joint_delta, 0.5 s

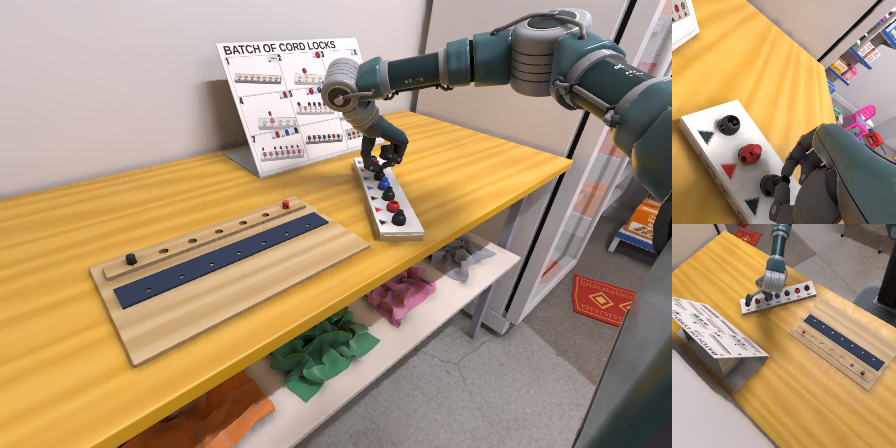R joints 105 42 -119 75 -100 106 -44, 575 -362 40, -6 -3 -100, -31 -95 5, 1, tips 17 34 106, 19 56 107, 7 45 63, -10 43 56, -22 42 51. Torso joints 530. Base. Camera 138 249 367, 57 -62 -53, -71 -70 4

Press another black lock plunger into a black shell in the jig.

R499500500499500500498499t501505498i501494497m500500500r500499500l501500500 B500500500
